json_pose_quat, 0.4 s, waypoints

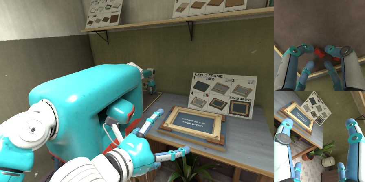R 329 -109 357, 19 95 -24, 98 -17 7, 126, tips 0 -73 123, 72 0 123, 0 72 123, -72 0 123. L -146 831 36, -1 1 -100, -94 -35 1, 36, tips 0 25 123, 24 0 123, 0 -25 123, -25 0 123. Base. Camera 448 -380 620, -49 78 -39, 86 51 -8
{"right": {"position": [0.329, -0.109, 0.357], "rotation": [0.372, -0.589, -0.524, -0.489], "gripper": 0.126, "thumb": [0.000, -0.073, 0.123], "index": [0.072, 0.000, 0.123], "middle": [0.000, 0.072, 0.123], "ring": [-0.072, 0.000, 0.123]}, "left": {"position": [-0.146, 0.831, 0.036], "rotation": [0.003, -0.823, 0.568, 0.009], "gripper": 0.036, "thumb": [0.000, 0.025, 0.123], "index": [0.024, 0.000, 0.123], "middle": [0.000, -0.025, 0.123], "ring": [-0.025, 0.000, 0.123]}, "base": [0.000, 0.000, 0.000]}

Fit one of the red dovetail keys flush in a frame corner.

{"left": {"position": [-0.145, 0.832, 0.015], "thumb": [0.000, 0.025, 0.124], "index": [0.025, 0.000, 0.123]}}
